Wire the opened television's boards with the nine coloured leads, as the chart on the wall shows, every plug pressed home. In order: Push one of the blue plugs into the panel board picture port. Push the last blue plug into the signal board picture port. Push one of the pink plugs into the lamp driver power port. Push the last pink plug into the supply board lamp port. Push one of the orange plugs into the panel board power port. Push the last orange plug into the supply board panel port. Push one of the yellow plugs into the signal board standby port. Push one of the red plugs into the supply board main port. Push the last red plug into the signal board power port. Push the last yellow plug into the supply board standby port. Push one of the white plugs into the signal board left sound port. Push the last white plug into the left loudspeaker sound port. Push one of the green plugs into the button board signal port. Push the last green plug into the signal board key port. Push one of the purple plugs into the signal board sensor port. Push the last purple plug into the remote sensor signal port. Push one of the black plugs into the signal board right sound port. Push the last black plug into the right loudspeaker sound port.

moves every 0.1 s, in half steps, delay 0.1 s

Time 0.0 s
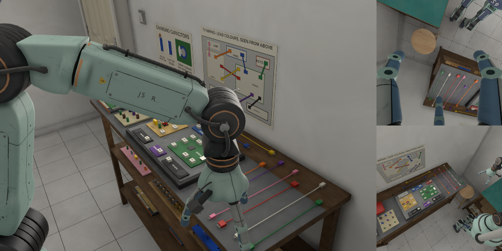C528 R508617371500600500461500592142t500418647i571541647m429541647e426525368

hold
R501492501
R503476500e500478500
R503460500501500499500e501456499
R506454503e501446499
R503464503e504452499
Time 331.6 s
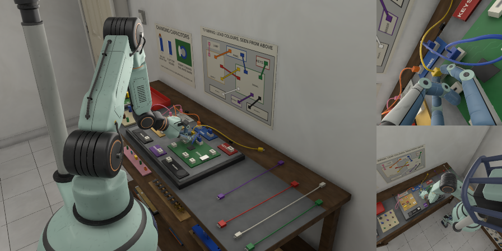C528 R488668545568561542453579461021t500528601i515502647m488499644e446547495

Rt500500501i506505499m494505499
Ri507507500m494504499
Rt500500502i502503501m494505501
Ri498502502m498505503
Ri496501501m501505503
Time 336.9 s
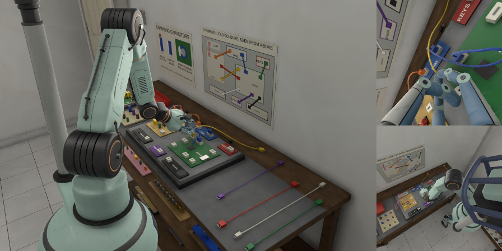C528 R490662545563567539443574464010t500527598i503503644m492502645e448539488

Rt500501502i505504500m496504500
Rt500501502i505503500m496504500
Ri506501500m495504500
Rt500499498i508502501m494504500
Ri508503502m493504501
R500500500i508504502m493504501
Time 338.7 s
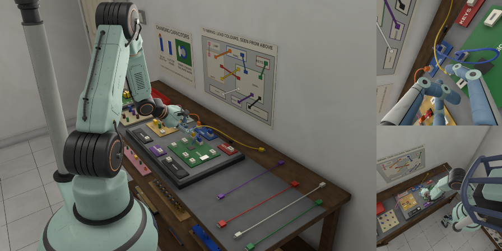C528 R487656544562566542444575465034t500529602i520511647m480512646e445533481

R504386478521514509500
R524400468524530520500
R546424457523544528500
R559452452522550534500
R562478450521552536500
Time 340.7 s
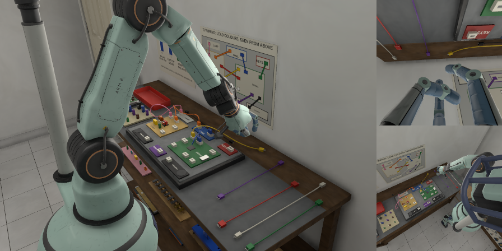C528 R544643494545582535496463593034t500529602i520511647m480512646e470522445

R572540443537552517500
R572544443537552513500
R572548443537552510500
R568554444534552505500
R560560447528548504500
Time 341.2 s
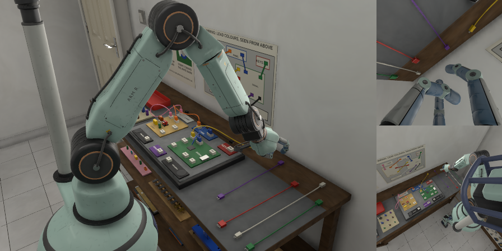C528 R564655478550576541544437564034t500529602i520511647m480512646e489533441

R542560459520538503500
R525552480510522503500
R510536490504510502500
R502514499500504500500
hold
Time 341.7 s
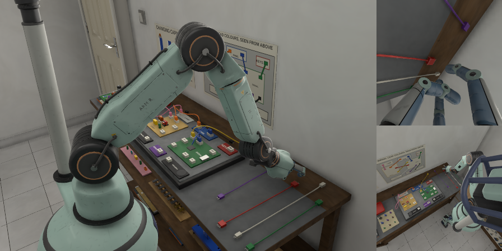C528 R574669469559572537561431538034t500529602i520511647m480512646e501545439

hold
R500520500500502500500
R503542500500506500500
R503550500
R502546499499504498500
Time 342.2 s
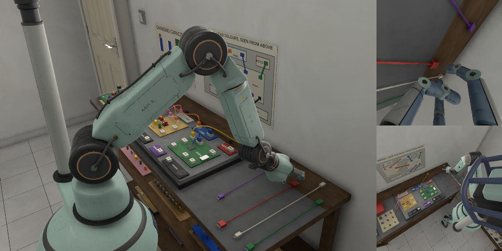C528 R574674469560572535562431536034t500529602i520511647m480512646e504548441

R502532499
R500518500
R500510500
hold
hold
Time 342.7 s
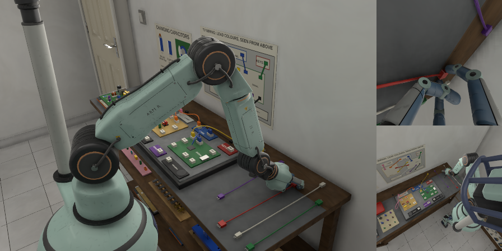C528 R575681469561572534563430535034t500529602i520512647m480512646e508555442

hold
Ri501500500m507496501
Ri494496501
hold
Rm506495501
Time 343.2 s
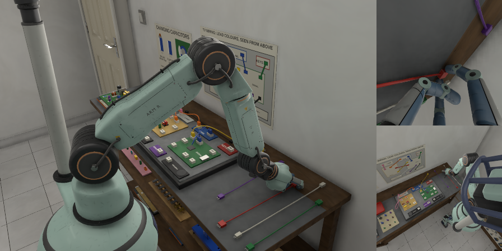C528 R575681468561572534562430535031t500529602i519511647m482511648e508555442

Rm506495500
Rm506494500
R501506502m507492498
Ri496498499m506493498
Ri495499499m506493498
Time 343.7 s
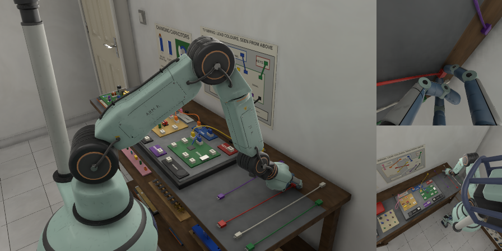C528 R575681468562571533562430535028t500529602i518509649m485510650e507554442

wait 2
R501504504
R501502504i495499498
hold
Rm507494497
Ri496500499
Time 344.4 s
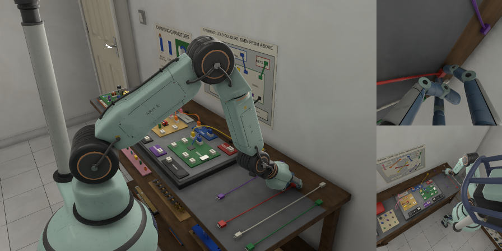C528 R575680468561571533562430535028t500529602i516509649m484508651e507554442

Rm508495497
Ri490495498m509494495
Ri485492493m515492493
hold
Ri487495492
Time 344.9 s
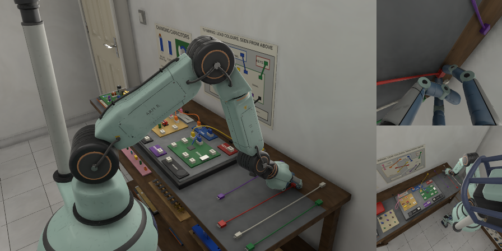C528 R575680469561571534562430535026t500529602i515507649m484507650e507554442

Ri488497494
hold
Ri489499495m515492493
hold
Ri489499496
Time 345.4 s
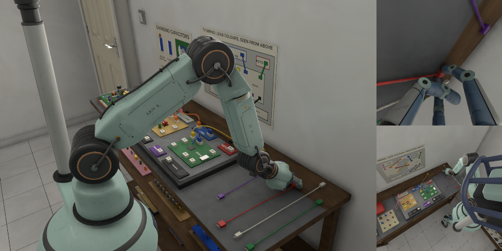C528 R575680469561571534562430535026t500529602i515505647m484507650e507554442

hold
hold
R497488500
R494470499502500499500
R493452500502500496500m514496494
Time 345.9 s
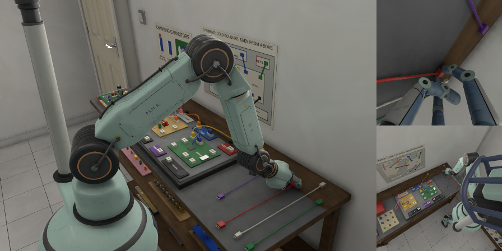C528 R575678468561571534562430535025t500529602i515506648m484503650e506553442

R490442500499502496500m513500495
R488430497498502497500i488497495m513501496
R484422492496502495500m513502496
R480414490495504494500i488496495m512502496
R476404490497506492500
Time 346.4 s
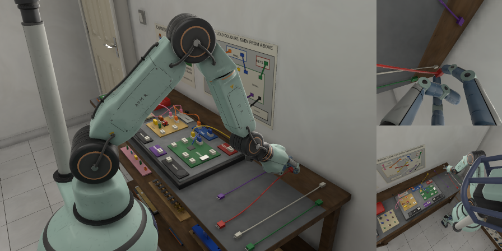C528 R571660467565569532559428535025t500529602i516506648m485503649e496539440

R470398490498506494500
R468396486498506494500
R469398488497506492500
R470400490499506491500
R473402493501504492500
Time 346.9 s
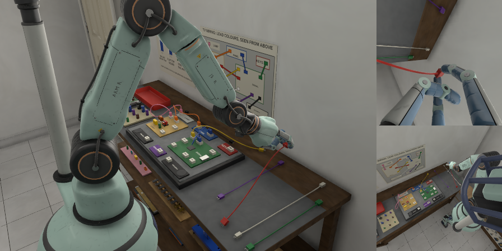C528 R564634464571565527557425534025t500529602i516504648m485504650e473521436

R476410495501504492500
R484422499501502492500
R488428504501502492500
R490432507503500493500
R489428513503498493500
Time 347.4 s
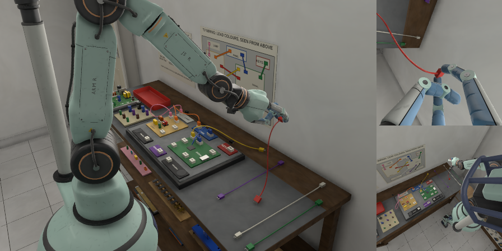C528 R558608463577558525550419531025t500529602i516504648m485505650e451512430

R493426525503496493500
R498428538504492492500
R503436559503488493500
R506450580500486497500
R505464592501484502500
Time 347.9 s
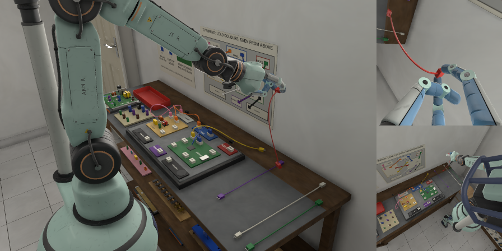C528 R557589475579553532543416532025t500529602i516504648m484505650e439510427

R503474599501482504500
R498484603501482504500
R494490604501482504500
R491494607498482504500
R489496607496482505500
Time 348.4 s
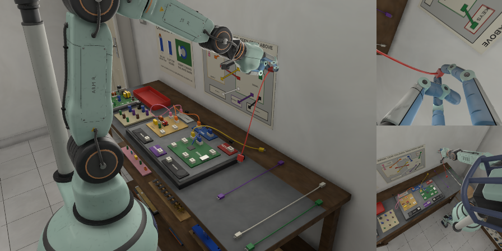C528 R557583501570556544541418539025t500529602i515504648m484505650e446511431

R483500606497482507500
R479502604497482507500
R477502601498484504500
R474502598499484506500
R469502597499484506500
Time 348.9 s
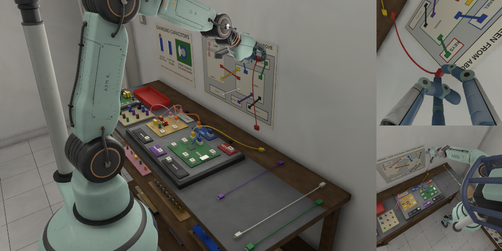C528 R552584530560561552538421548025t500529602i515504648m484505650e454515441

R465504592499484506500
R462506584499484506500
R462510577499486506500
R462510570499486506500
R461510563499488506500
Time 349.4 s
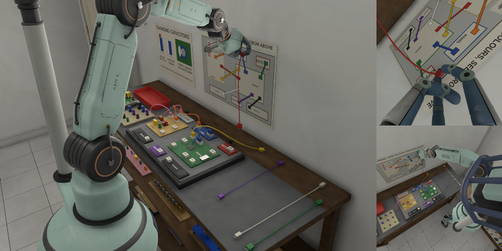C528 R543585552550565558536424554025t500529602i515504648m484505650e458519452

R462512557499488506500
R466512552499490506500
R470514544498492504500
R471514536500492503500
R474514529501492502500
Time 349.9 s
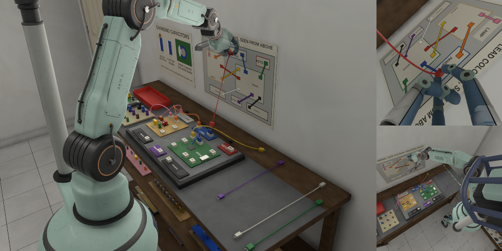C528 R533589568540568561534427559025t500529602i515504648m484505650e460523460

R479512525501494502500
R482510523498496501500
R486508518500496500500
R491506509
R497502502
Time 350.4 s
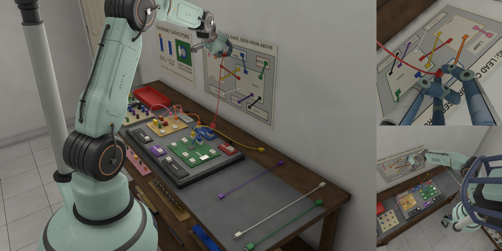C528 R527592574537568563532427561025t500529602i515504648m485505650e460525463

hold
hold
hold
R490492483500500497500
R479484464501500494500
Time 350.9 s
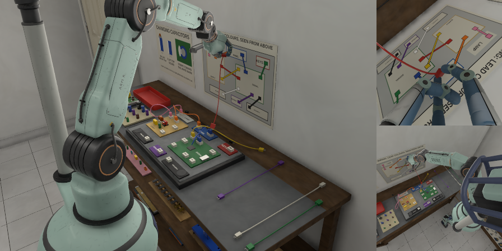C528 R527592574537568564531427560025t500529602i515504648m485505650e460525464

R470480452
R472482451
R474482454
R479480464
R488476479
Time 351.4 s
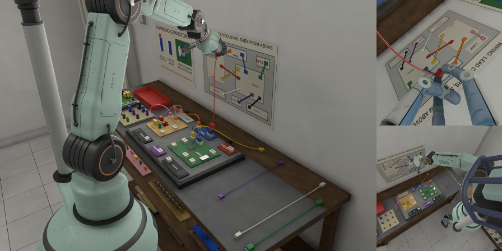C528 R520586561538567564529425560025t500529602i515504648m485505650e453518452

R495474494
R501478502
R501488504500498500500
R499496506500494500500
R501498509500488500500
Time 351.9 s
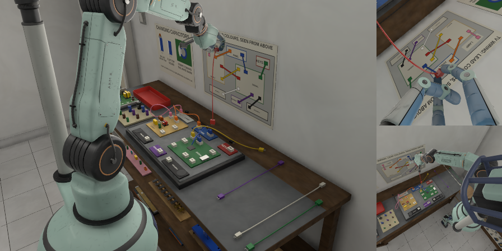C528 R519581560537567564529426560025t500529602i515504648m485505650e451516449

R503500515500482500500
R504500522500478500500
R502500523500474500500
R502500520500474500500
R504500519500474500500
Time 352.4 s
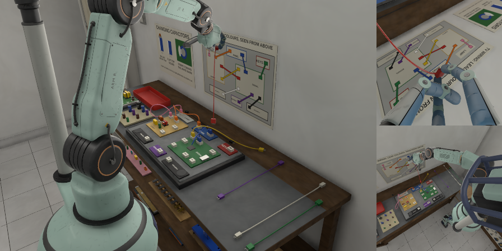C528 R519581565524567570517426565025t500529602i515504647m484505650e454518452

R501500519501474502500
R501498519503472500500
R501498519502474499500
R501500519500474500500
R501502519500474500500
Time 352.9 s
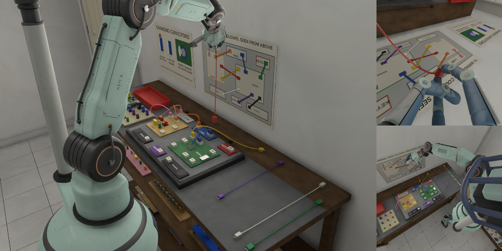C528 R519581570506567574500426567025t500529602i515504647m484505650e461522457

R503508518500474500500
R502512516501474502500
R502516516501474502500
R503518515500474500500
R503520515500474500500
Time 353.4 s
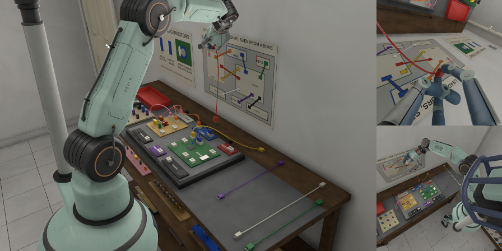C528 R519584575487567573484426565025t500529602i515504647m484505650e469529464

R502520513500474500500
R502518513500474500500
R503514515501474502500
R504508512501480502500
R503508508500486500500
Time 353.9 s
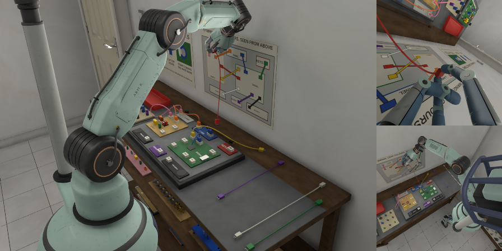C528 R519589579470567568469426559025t500529602i515504647m484505650e478540472

R501520502502492499500
R500538500
R500544500
R498544501
R500540500
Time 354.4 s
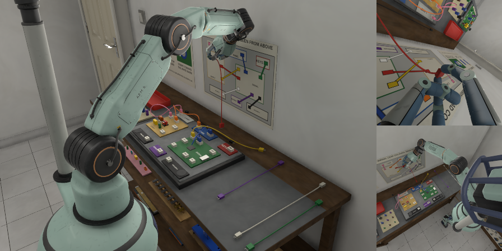C528 R519596579467567567466425557025t500529602i515504647m484505650e481544474

R500536500
R500528500
R500522500
R500516500
R500514500
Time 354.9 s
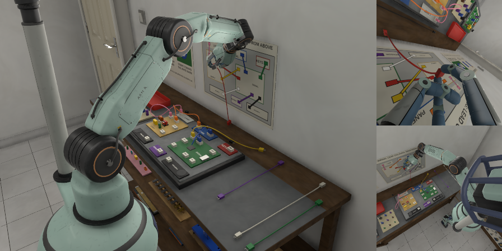C528 R519605579467566567466425557025t500529602i515504647m484505650e482546475

R500508500
hold
hold
hold
R502496489492502499500
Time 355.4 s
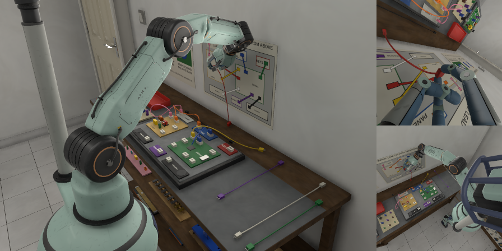C528 R519606579467566567466425557025t500529602i515504647m484505650e482546475

R501492477486502498500
R502490469
R503492463497500500500
R503494460
R505496459
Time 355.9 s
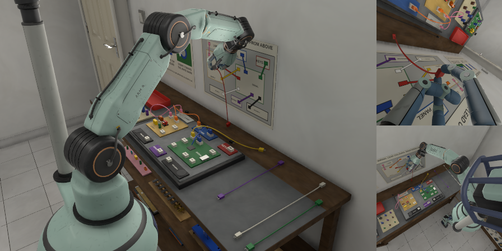C528 R520605572468571563466429562025t500529602i515504647m484505650e480542472

R503500460
R501500464
R500500470
R500500480
R492502503500498500500
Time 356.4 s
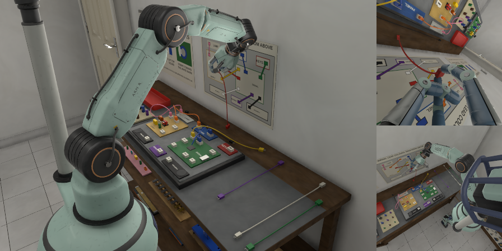C528 R520604563468571563466429562025t500529602i515504647m484505650e479537466

R483502525502494499500
R475504540500492497500
R471506548502490499500
R464510556503488498500
R457514561502488496500
